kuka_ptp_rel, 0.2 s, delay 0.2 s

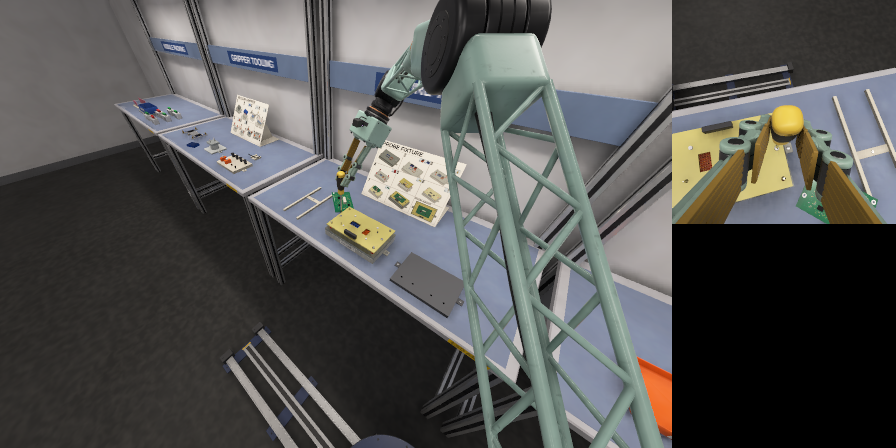R joints -27 51 63 28 81 -124, 765 555 1119, -40 31 -86, 59 80 2, 32. Torso joints 155. Camera 53 245 1591, 66 32 -68, 44 -90 0

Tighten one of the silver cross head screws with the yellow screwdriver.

PTP_REL {A1 0.08, A2 -0.48, A3 -0.32, A4 -0.08, A5 0.74, A6 0.31}
GRIP(23.2)
